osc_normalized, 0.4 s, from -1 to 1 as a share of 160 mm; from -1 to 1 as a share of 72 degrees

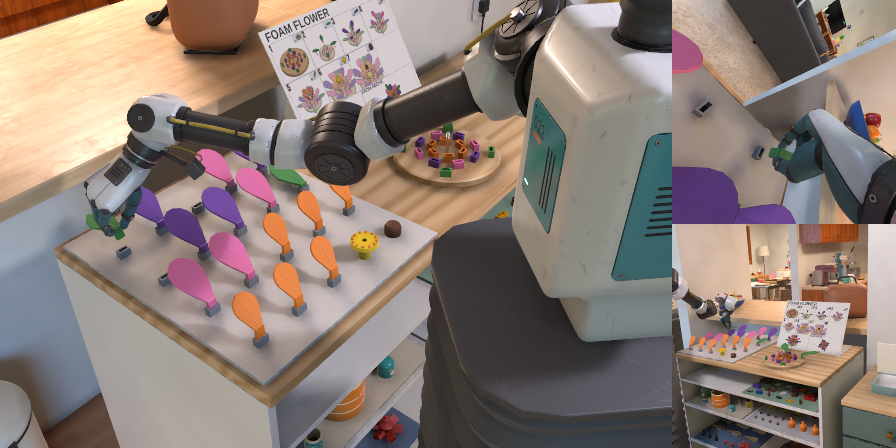R 633 -437 73, 24 -23 -94, 70 71 0, 5, tips 16 32 124, 16 58 125, 7 45 62, -10 43 56, -22 42 50. Base. Camera 315 546 774, -5 -80 -59, -100 8 -2

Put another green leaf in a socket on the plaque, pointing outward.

[-0.089, -0.029, 0.258, 0.036, 0.036, -0.125, 1.00, -0.003, -0.012, 0.003, -0.003, 0.013, 0.006, 0.000, 0.000, 0.000, 0.000, 0.000, 0.000, 0.000, 0.000, 0.000, 0.000, 0.000, 0.000]
